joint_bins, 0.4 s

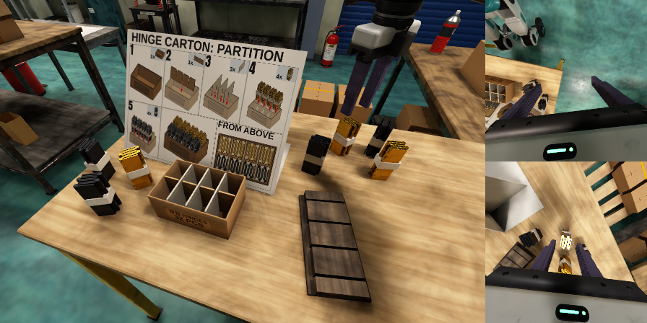R joints 113 31 -111 55 -69 95 -7, 592 -291 143, 0 0 -100, 47 -88 1, 53. L joints -6 123 22 89 123 -103 11, 376 461 256, 0 0 -100, 0 100 0, 128. Torso joints 293. Base. Head -3 45. Camera 151 -4 415, 71 -4 -71, -5 -100 0

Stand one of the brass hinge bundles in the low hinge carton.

127 130 127 132 127 125 132 99 128 128 128 128 128 128 128 255 128 128 128 128 128 128
